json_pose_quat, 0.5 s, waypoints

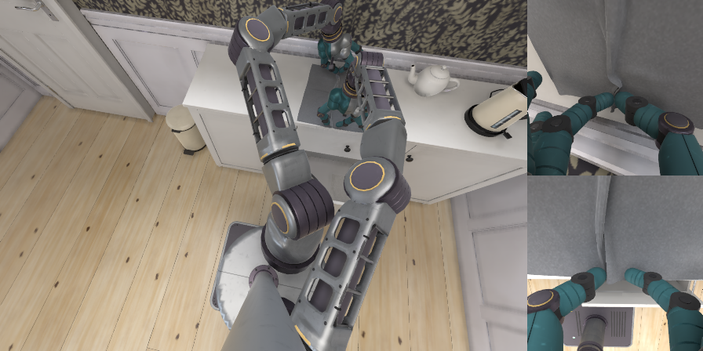R 168 730 889, -1 9 -100, 100 1 -1, 29, tips 0 -29 232, 37 164 207, 0 28 234, -37 164 207. L 165 1069 899, 38 24 -90, -93 9 -37, 0, tips 0 14 232, 37 -124 232, 0 -13 235, -37 -124 232. Camera -40 65 1740, -7 36 -93, 98 19 0
{"right": {"position": [0.168, 0.730, 0.889], "rotation": [0.037, -0.704, -0.709, -0.027], "gripper": 0.029, "thumb": [0.000, -0.029, 0.232], "index": [0.037, 0.164, 0.207], "middle": [0.000, 0.028, 0.234], "ring": [-0.037, 0.164, 0.207]}, "left": {"position": [0.165, 1.069, 0.899], "rotation": [0.224, -0.674, 0.703, -0.047], "gripper": 0.000, "thumb": [0.000, 0.014, 0.232], "index": [0.037, -0.124, 0.232], "middle": [0.000, -0.013, 0.235], "ring": [-0.037, -0.124, 0.232]}}

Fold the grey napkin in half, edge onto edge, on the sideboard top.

{"right": {"position": [0.168, 0.730, 0.885], "rotation": [0.038, -0.704, -0.709, -0.025], "gripper": 0.016, "thumb": [0.000, -0.022, 0.232], "middle": [0.000, 0.021, 0.234]}, "left": {"thumb": [0.000, -0.010, 0.222], "middle": [0.000, 0.021, 0.218]}}
